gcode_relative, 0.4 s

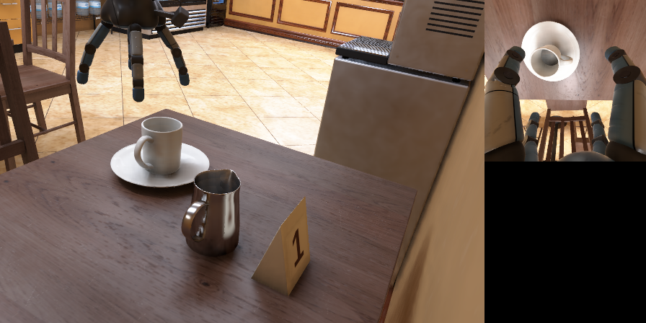R 233 -447 203, 1 0 -100, -1 100 0, 150, tips 0 -86 147, 86 0 146, 0 86 147, -86 0 146. Camera -464 -422 411, 84 -29 -46, -27 -96 11

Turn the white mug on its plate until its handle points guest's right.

M2
